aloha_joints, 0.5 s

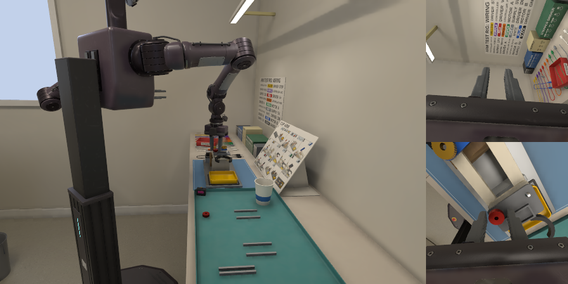R joints 98 34 -125 102 -59 0 -39, 446 -161 1009, 0 0 -100, 28 -96 0, 33. L joints -50 34 28 141 -11 2 133, 446 263 1258, 94 -35 1, 1 0 -100, 24. Torso joints 916. Base. Camera -413 -919 1349, 72 65 -26, 67 -74 2
[-0.871, 0.589, 0.492, 2.466, -0.184, 0.043, 2.322, 0.22, 1.709, 0.585, -2.180, 1.787, -1.030, 0.005, -0.687, 0.30, 0.916, 0.000, 0.000, 0.000]

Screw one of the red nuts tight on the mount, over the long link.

[-0.871, 0.589, 0.492, 2.467, -0.185, 0.043, 2.323, 0.22, 1.752, 0.561, -2.241, 1.795, -0.982, 0.033, -1.259, 0.24, 0.916, 0.000, 0.000, 0.000]
